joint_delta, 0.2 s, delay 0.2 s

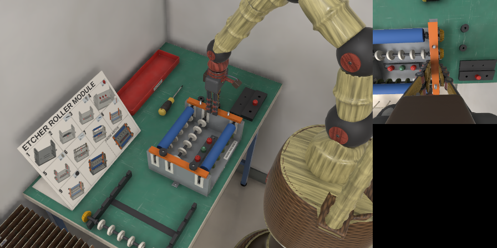R joints 17 12 41 100 0 28 -17, 492 -137 121, 0 0 -100, 0 -100 0, 21. Torso joints 361. Base. Camera 95 818 1232, 31 -57 -76, -88 -48 0

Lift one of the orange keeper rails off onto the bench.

R500493495503500509506490 B500500500
